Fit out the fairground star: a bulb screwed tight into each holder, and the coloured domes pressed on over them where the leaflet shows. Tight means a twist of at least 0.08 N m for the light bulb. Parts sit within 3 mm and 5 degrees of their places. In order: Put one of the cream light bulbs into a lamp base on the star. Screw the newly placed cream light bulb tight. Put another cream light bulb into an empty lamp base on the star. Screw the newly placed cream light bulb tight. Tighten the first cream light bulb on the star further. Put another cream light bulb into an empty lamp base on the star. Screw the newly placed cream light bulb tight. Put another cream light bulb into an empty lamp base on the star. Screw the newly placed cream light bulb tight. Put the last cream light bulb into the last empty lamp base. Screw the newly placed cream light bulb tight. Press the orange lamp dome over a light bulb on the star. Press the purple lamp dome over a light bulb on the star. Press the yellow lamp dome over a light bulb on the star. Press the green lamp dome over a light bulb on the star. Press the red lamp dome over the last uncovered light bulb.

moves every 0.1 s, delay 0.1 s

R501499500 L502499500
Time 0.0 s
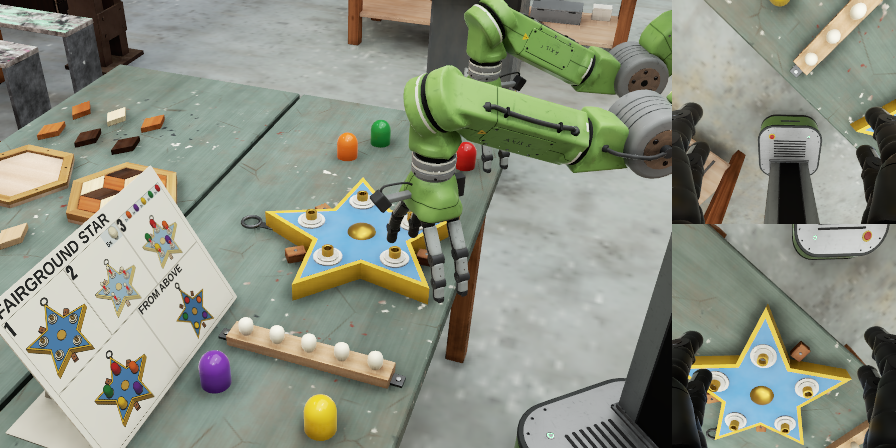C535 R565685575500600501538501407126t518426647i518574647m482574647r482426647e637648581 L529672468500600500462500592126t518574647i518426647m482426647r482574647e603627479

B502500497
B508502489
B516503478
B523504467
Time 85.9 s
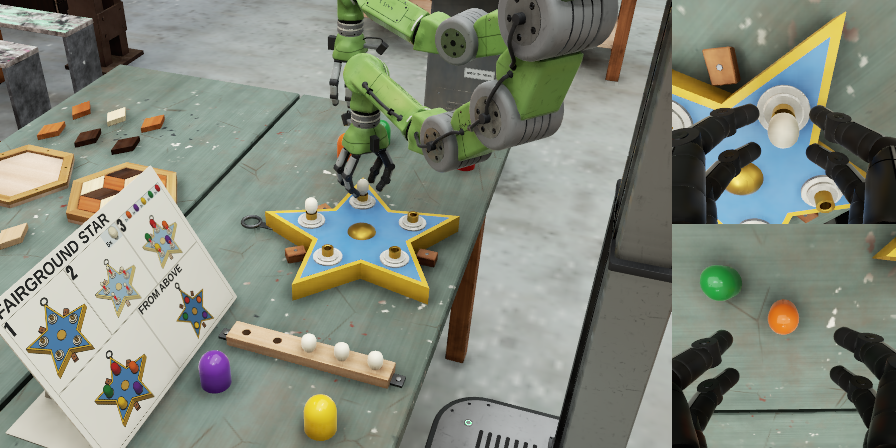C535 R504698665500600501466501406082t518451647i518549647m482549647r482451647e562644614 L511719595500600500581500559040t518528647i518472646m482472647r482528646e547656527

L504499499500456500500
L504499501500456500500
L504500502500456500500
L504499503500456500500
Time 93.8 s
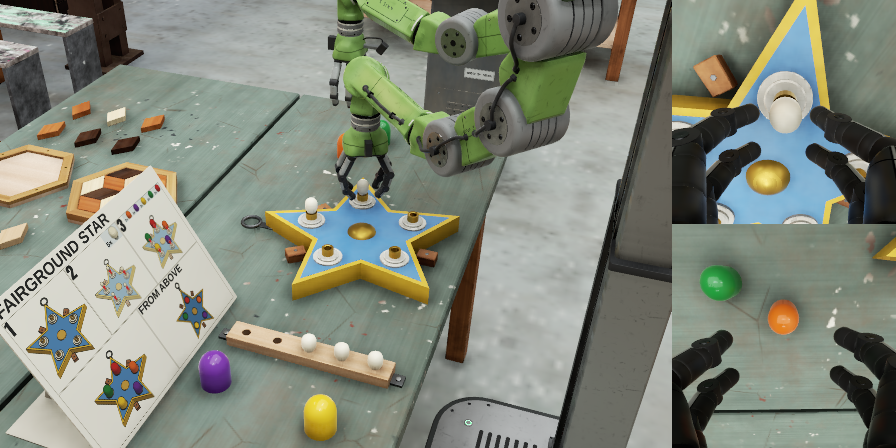C535 R504698665500600501466501406082t518451647i518549647m482549647r482451647e562644614 L511719592499600500596500529040t518528647i518472647m482472647r482528647e548656524

L506499503500458500500
L506499504500457500500
L505499504500457500500
L504499504500457500500
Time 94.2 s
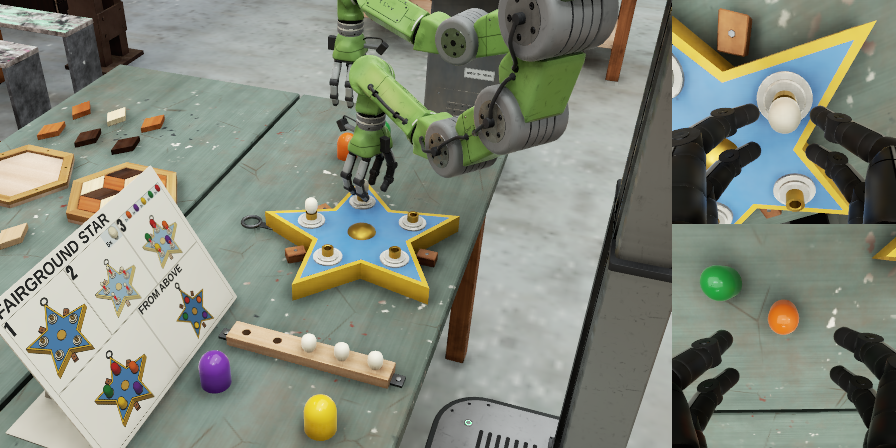C535 R504698665500600501466501406082t518451647i518549647m482549647r482451647e562644614 L514719594500600499552501585040t518528647i518472647m482472647r482528647e549656525

L503499504501463500500
L502499503501474500500
L501499501500484500500
hold
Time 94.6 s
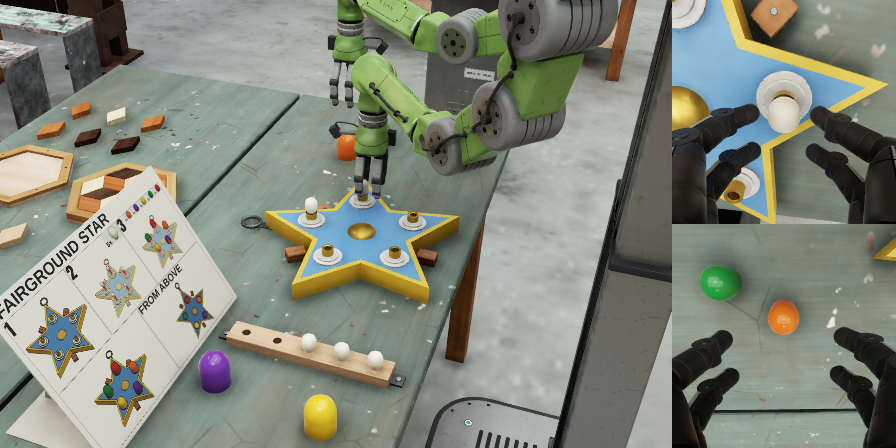C535 R504698665500600501466501406082t518451647i518549647m482549647r482451647e562644614 L515719596500600500514500599040t518528647i518472647m482472647r482528647e548656526

hold
hold
Lt500494500i500505500m500506500r500495500
hold
Li500505500m500506500r500495500
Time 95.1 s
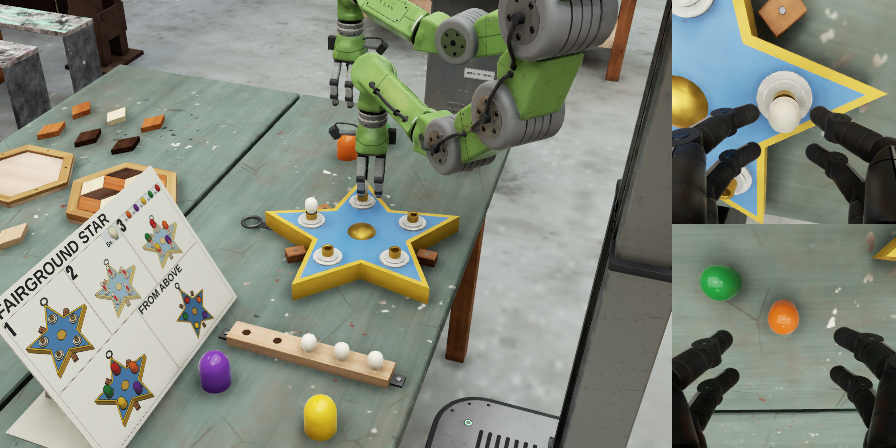C535 R504698665500600501466501406082t518451647i518549647m482549647r482451647e562644614 L515719596500600500511500599033t518524647i518475647m482476647r482525647e548656526

Lt500494500i500505500m500506500r500495500
Lt500495500i500505500m500506500r500495500
Lt500494500i500505500m500506500r500495500
Lt500499500i500505500m500506500r500495500
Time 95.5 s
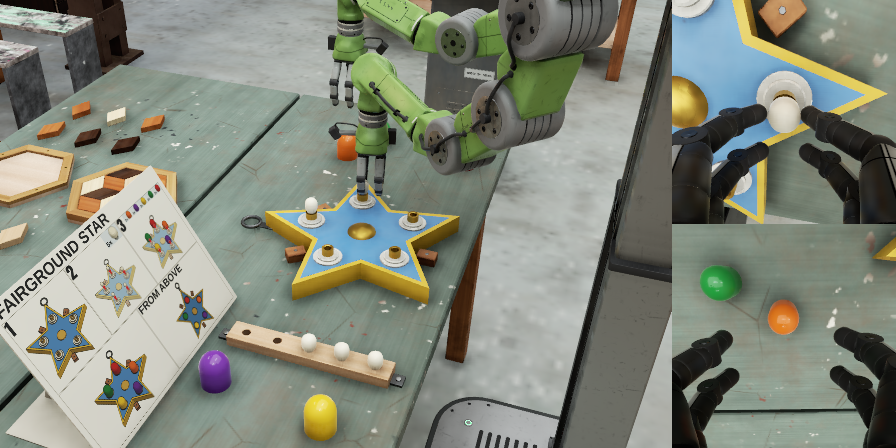C535 R504698665500600501466501406082t518451647i518549647m482549647r482451647e562644614 L515719596500600500511500599023t518519647i518480647m482481647r482520647e548656526

Li500501500m500506500r500495500
Lm500506500r500495500
Lm500506499r500495500
L501500499500501500500m500506500r500495500
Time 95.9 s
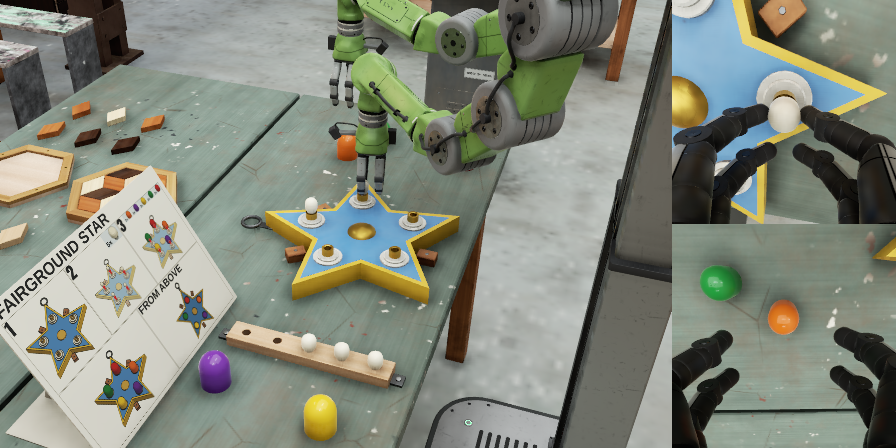C535 R504698665500600501466501406082t518451647i518549647m482549647r482451647e562644614 L515719596500600500511500599023t518520647i518480647m482488647r482514647e548656526

L501500499500504500500m500506500r500495500
L500499497500509500500m500505500r500494500
L500499496500514500500r500494500
L500499496501519500500r500494500
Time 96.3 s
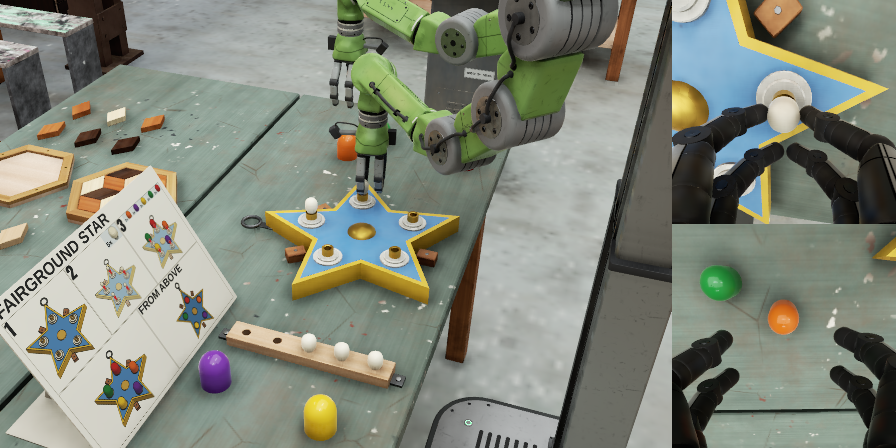C535 R504698665500600501466501406082t518451647i518549647m482549647r482451647e562644614 L515719595500600499524501597023t518520647i518480647m482494647r482508647e548656526

L499499495501523500500t500491497i500511496m500511495r500490495
L498499495500525500500t500484494i500522491m500521488r500481489
L498499495500526500500t500479491i500529486m500528482r500474483
L498499496500526500500m500527483r500475484
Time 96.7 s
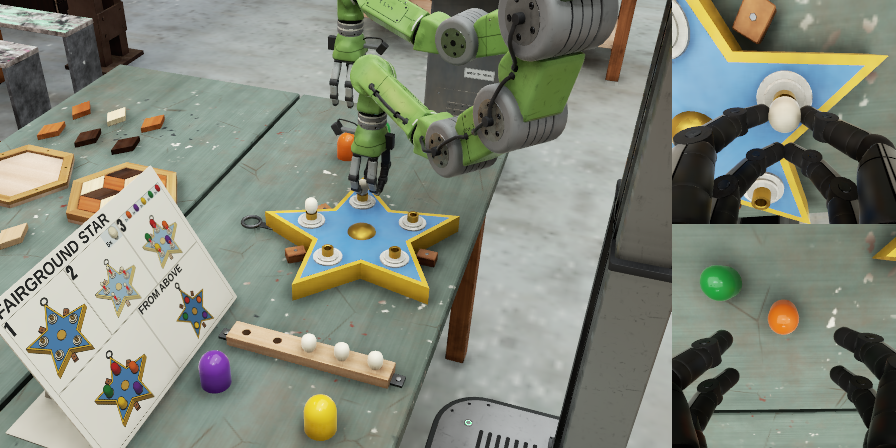C535 R504698665500600501466501406082t518451647i518549647m482549647r482451647e562644614 L514719594500600500558500581019t518518647i518482646m482496646r482506646e549656525

L498499496500526500500m500527484
L497499496500525500500i500528487
L497499497500525500500
L497499497500526501500e499502500
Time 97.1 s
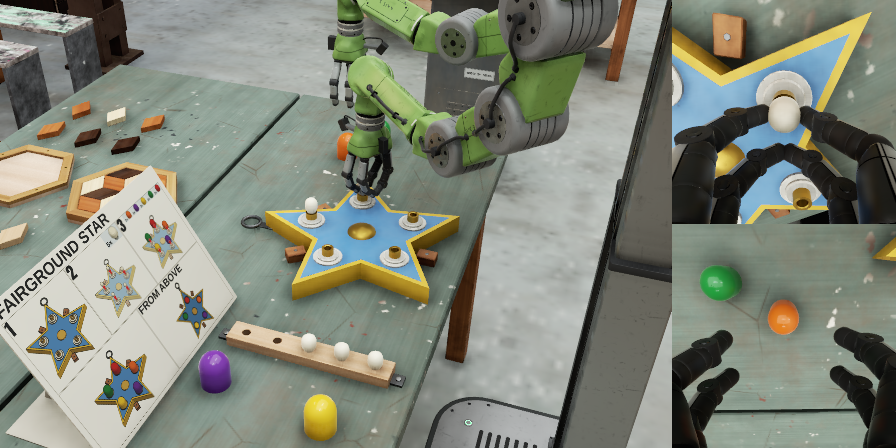C535 R504698665500600501466501406082t518451647i518549647m482549647r482451647e562644614 L513719592500600500585500553019t518517646i518482646m482496646r482506646e548656524

L497498497501526501500
L497498498500525500500
L496498499500525500500
L497498499500524500500
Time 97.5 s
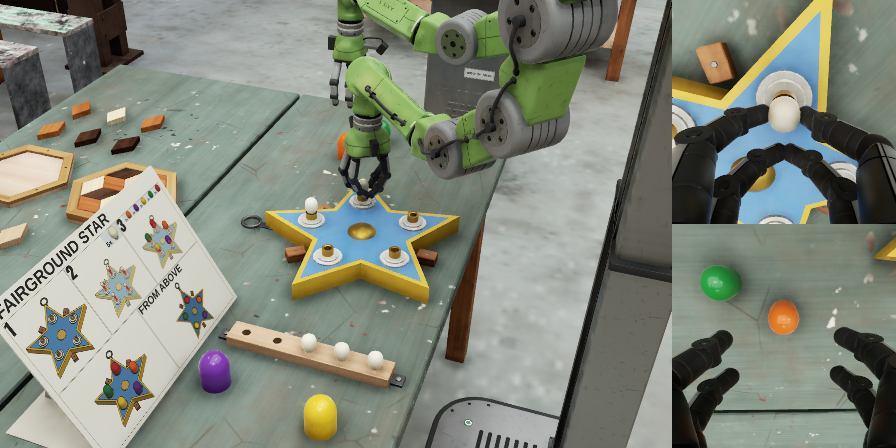C535 R504698665500600501466501406082t518451647i518549647m482549647r482451647e562644614 L511719592500600500599500517019t518517647i518482646m482496646r482506646e548656524

L497498499500522500500
L498498499501517500500
R501499499 L499498499501511500500
L500499499500505500500
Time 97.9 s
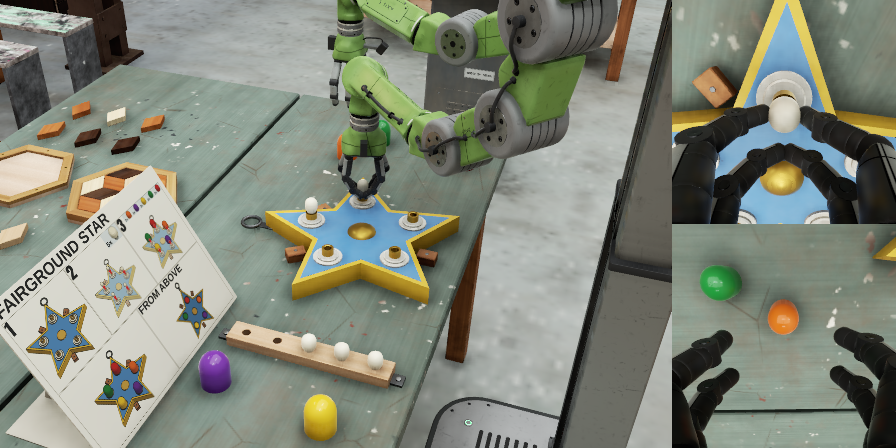C535 R504698665500600501466501406082t518451647i518549647m482549647r482451647e562644614 L510719592500600500600500492019t518517647i518482646m482496646r482506646e547655524

L500498499500502501500
hold
hold
hold
